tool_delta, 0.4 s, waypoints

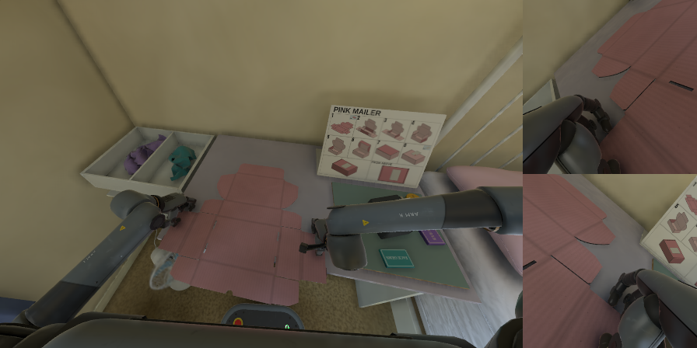R 190 602 232, -1 100 -4, 18 5 98, 23, tips 18 20 107, 26 73 109, 6 44 75, -13 40 67. L -295 602 328, -2 100 -5, -38 -6 -92, 22, tips 17 -20 107, 26 -73 109, 6 -44 75, -13 -40 66. Base. Head 3 48. Camera 1363, 0 74 67, 100 0 0

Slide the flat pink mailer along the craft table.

R500500497500500500499t500501500i500499500m500500499r500500499 L501499498500500500501t500500500i500500501m500500500r500500500 B500500500 E501500
